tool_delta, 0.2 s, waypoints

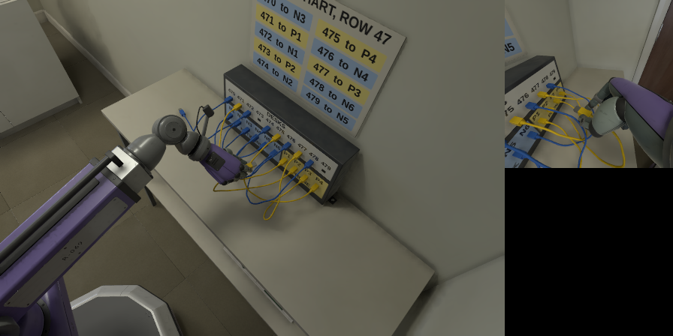R 17 683 471, 49 77 41, 64 -1 -77, 0, tips 18 37 121, 16 61 122, 7 33 70, -8 28 64, -17 31 56. Base. Camera 873, 4 82 56, 100 -5 0

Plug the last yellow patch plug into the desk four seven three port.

R520453510501500499501t501517493i503482495m500500500r500500500l501500501 B500499500
